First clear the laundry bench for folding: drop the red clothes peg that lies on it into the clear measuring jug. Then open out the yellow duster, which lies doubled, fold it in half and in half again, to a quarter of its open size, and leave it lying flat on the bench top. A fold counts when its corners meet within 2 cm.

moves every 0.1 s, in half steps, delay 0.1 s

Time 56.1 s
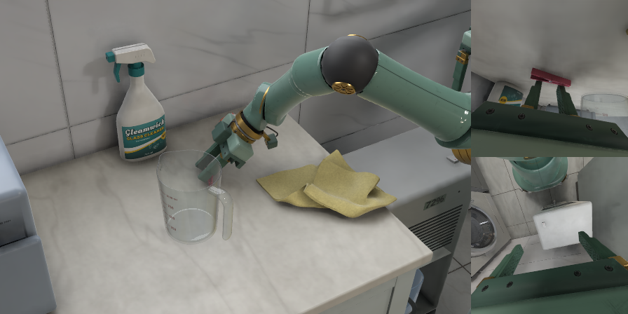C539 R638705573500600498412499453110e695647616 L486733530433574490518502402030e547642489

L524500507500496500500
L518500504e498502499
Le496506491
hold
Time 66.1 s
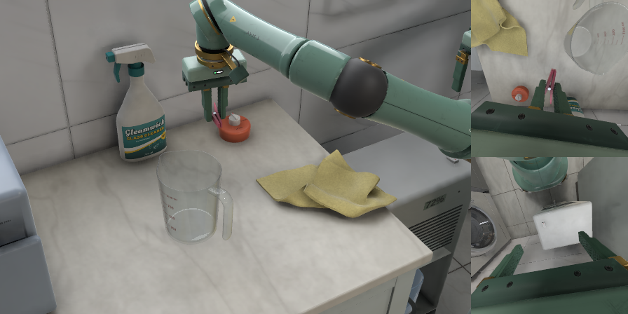C539 R638705573500600498412499453110e695647616 L493688516501600501407501464017e548644474

L477494446497482501500e495516485
L479500442498482499500
L480504436500480500500
L480504434499482502500
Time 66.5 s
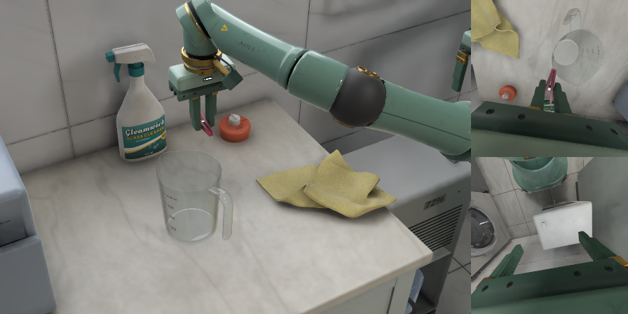C539 R638705573500600498412499453110e695646616 L489686506501600501412501453017e548647471

L482506437499482502500
L486508447500482500500
L490510463500484500500
L495512478498488499500
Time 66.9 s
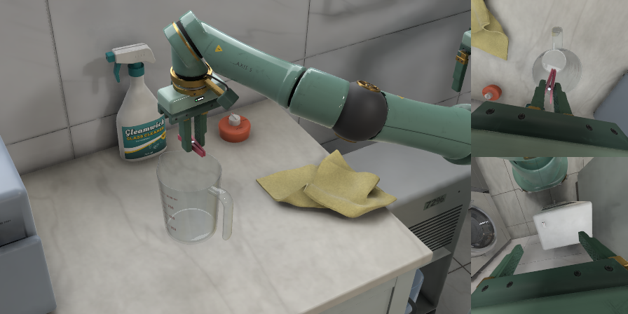C539 R638705573500600498412499453110e695647616 L485688492500600502420501439017e548651466

L499524490
L500538496499498502500
L499554497
L498560499
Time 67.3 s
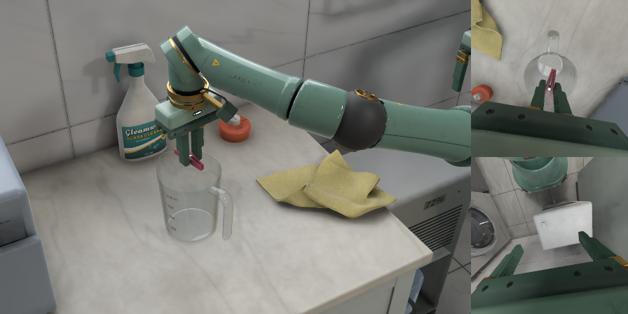C539 R638705573500600498412499453110e695646616 L484695490500600501423500436017e547655462

L498554499
L500540500
L502522501
hold
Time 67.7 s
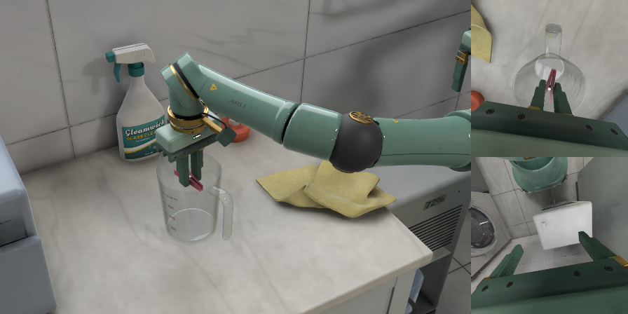C539 R638705573500600498412499453110e695646616 L484706490500600501423500436017e546661460

hold
hold
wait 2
L502498497
hold
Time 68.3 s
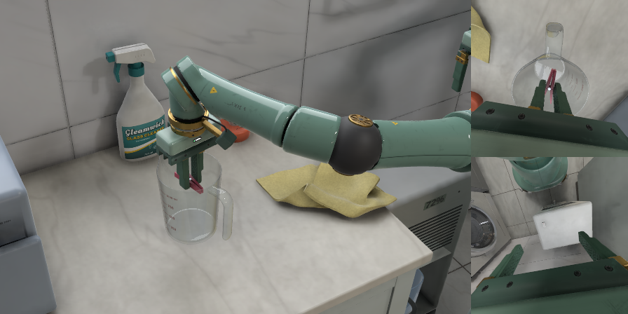C539 R638705573500600498412499453110e695646616 L484706490500600501423500436017e546661460

hold
hold
L501500498500500500515
hold
hold
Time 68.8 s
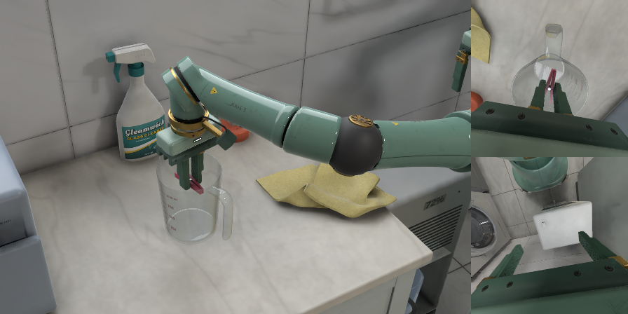C539 R638705573500600498412499453110e695646616 L484706490500600501423500436032e546661460

hold
hold
hold
L500484500
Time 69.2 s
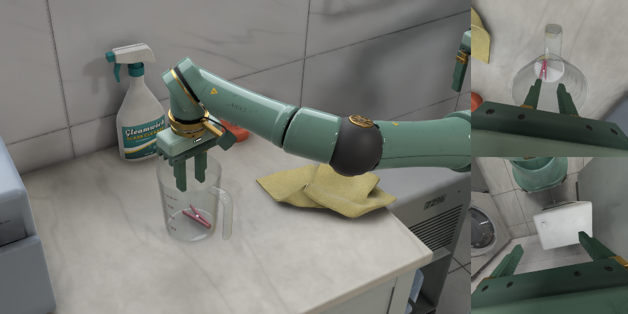C539 R638705573500600498412499453110e695646616 L484706490500600501423500436032e546661460

L500468500
L503452499
L503444499
L504446500
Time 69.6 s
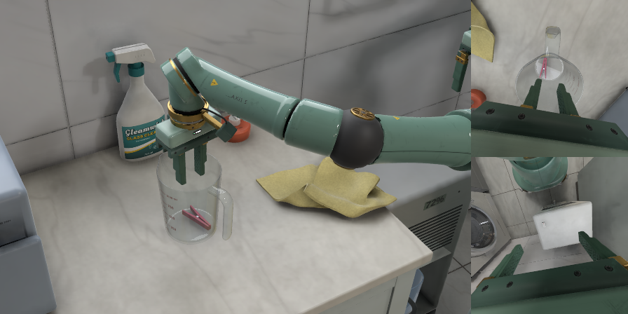C539 R638705573500600498412499453110e695646616 L484700490500600501423500436032e547658461

L505452503501500498504
L511458505501496498500
L524464507500494500503
L540470515499494502500
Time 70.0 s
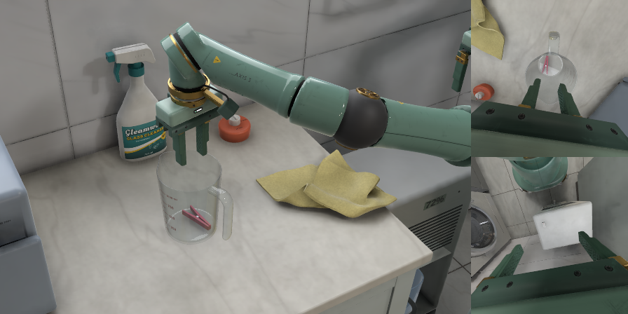C539 R638705573500600498412499453110e695646616 L486689491501600501424501435039e549650464

L550472519500494500500
L546480517501494498500
L537488513501494498500
L521496508
